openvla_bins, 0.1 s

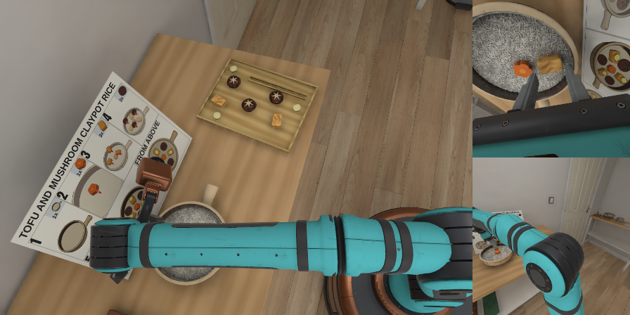R -169 178 812, 17 13 98, -94 -28 20, 43. Camera 898, -8 -40 -91

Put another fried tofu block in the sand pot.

128 127 126 121 125 130 101
